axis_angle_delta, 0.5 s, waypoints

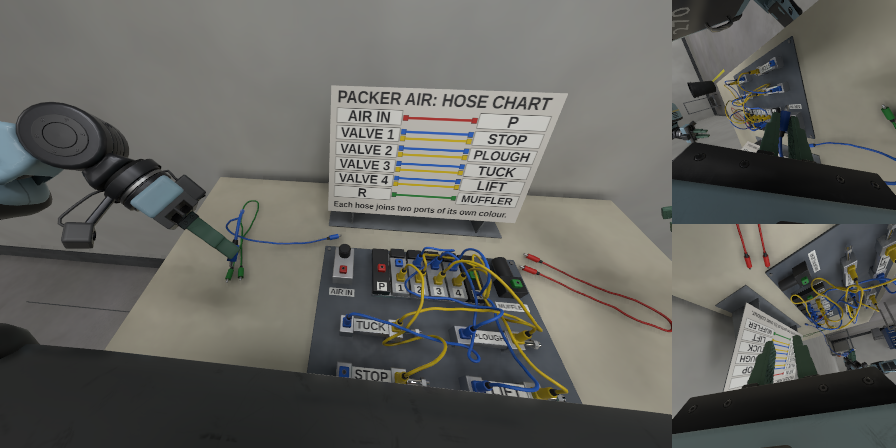R 464 -519 251, 26 70 -67, -94 34 0, 25. L 354 192 230, -18 -66 -73, 47 59 -66, 13. Base. Head 5 50. Camera 175 7 522, 64 6 -76, 9 -100 0

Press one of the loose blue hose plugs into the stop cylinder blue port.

right position: 0.0 0.0 0.0
left position: -9.4 -1.3 2.0; rotation: -0.42 -0.57 -0.71 34.7; gripper: 0.0
base: 0.0 0.0 0.0
